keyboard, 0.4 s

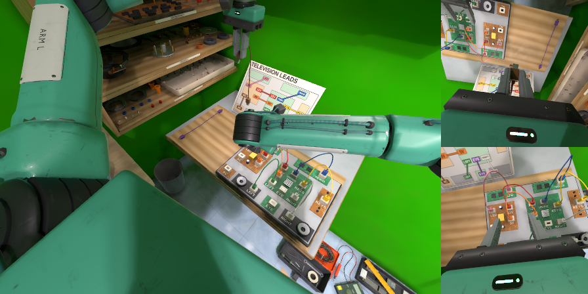R 160 458 401, 44 77 46, 73 -1 -69, 55. L 61 233 586, 0 100 1, -73 -1 68, 17. Base. Head 32 50. Camera 703, 0 77 64, 100 0 0

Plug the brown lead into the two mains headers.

R> a78 f3 w43 L> a3 r2 s79 x16
